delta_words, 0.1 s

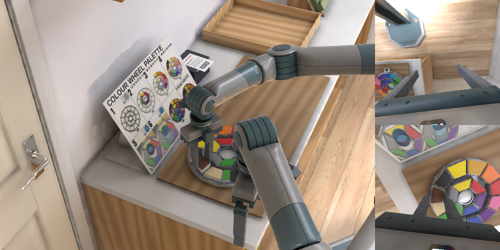R 14 1242 1157, 0 100 0, 83 0 55, 40. L 114 968 724, 0 100 0, -38 0 -93, 128. Base. Camera 1302, -2 68 73, 100 3 0

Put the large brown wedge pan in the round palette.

R right 2 down 13 away 1 close 9 L right 0 B500500500
